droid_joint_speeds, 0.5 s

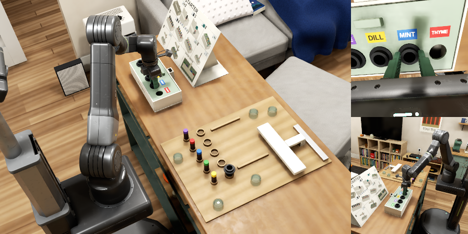R joints -56 51 77 0 52 57, 424 428 89, 0 0 -100, -1 -100 0, 32. Torso joints 506. Base. Camera 7 -916 1432, 23 62 -75, 90 -43 -8

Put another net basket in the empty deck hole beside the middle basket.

[0.00, 0.00, 0.00, 0.00, 0.00, 0.00, 0.57, 0.000, 0.000, 0.000, 0.000]
